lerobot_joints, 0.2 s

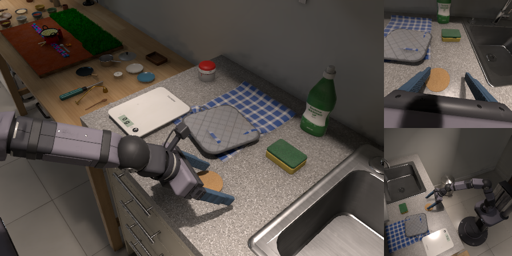R joints 29 18 95 28 26 -37, 613 -245 39, 69 -16 -70, -22 -98 0, 110. Torso joints 639. Camera 228 -629 703, 47 58 -67, 77 -63 0
{"j1.pos": 29.1, "j2.pos": 17.8, "j3.pos": 95.0, "j4.pos": 27.7, "j5.pos": 25.7, "j6.pos": -37.3, "grip.pos": 86, "t1.pos": 639.0}

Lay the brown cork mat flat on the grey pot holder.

{"j1.pos": 25.6, "j2.pos": 15.6, "j3.pos": 98.3, "j4.pos": 23.5, "j5.pos": 23.4, "j6.pos": -31.2, "grip.pos": 86, "t1.pos": 639.1}
